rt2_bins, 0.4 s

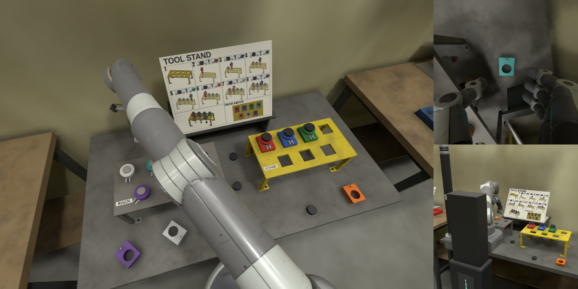R 771 287 166, 0 0 -100, 92 -40 0, 80, tips 0 -52 176, 30 50 178, 0 51 178, -30 50 178. Base. Camera 222 151 839, 52 -14 -84, -27 -96 0

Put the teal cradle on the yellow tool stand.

0 129 126 108 128 128 130 121 128 128 128 128 128 128 128 128 128 128 128 128 128 128 128
